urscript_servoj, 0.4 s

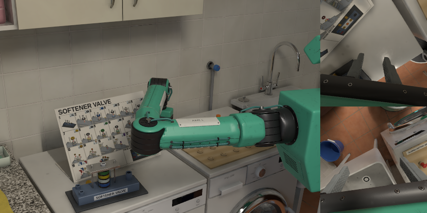R joints 82 66 -62 122 98 -109 56, 460 -332 216, 0 0 -100, 0 100 0, 110. L joints 67 94 -60 117 -85 95 -9, 412 522 156, 0 0 -100, -53 -85 0, 42. Torso joints 606. Base. Camera -1030 911 869, 90 -25 -37, -26 -97 2
servoj([1.4291, 1.1599, -1.0797, 2.1223, 1.7158, -1.9070, 0.9730]) # right
rq_move(0) # right
servoj([1.1744, 1.6425, -1.0553, 2.0395, -1.4904, 1.6620, -0.1503]) # left
rq_move(158) # left
set_torso([0.606])
set_base([0.000, 0.000, 0.0000])

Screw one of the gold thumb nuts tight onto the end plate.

servoj([1.1609, 1.3912, -1.0419, 2.0177, -1.5849, 1.7064, 0.3149]) # left
set_base([0.000, 0.000, 0.0001])
